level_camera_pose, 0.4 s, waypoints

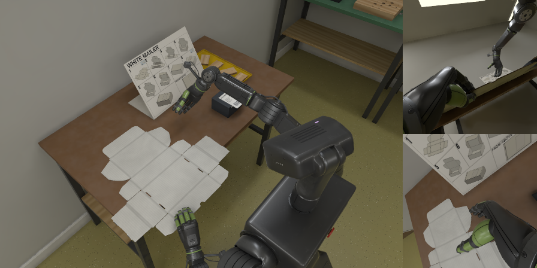R -113 970 977, -61 50 -62, -18 67 72, 90, tips 15 -6 125, 21 99 125, 4 99 125, -12 100 122, -28 100 105. L -59 1120 563, -28 21 94, 6 98 -20, 0, tips 15 -37 124, 21 -52 126, 4 -53 126, -13 -52 122, -27 -52 109. Base. Camera 1984, 0 76 65, 100 0 0
R472742494439550438482567572090t500500500i500500500m500500500r500500500l500500500 L485780391472521594506598480000t500500500i500500500m500500500r500500500l500500500 B500500500

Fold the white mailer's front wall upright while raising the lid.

R472742494439550438482567572089r500499500l500501500 L485783391471511595498599487000t506458475i498523487m501513492r501506497l500502500 B500499500
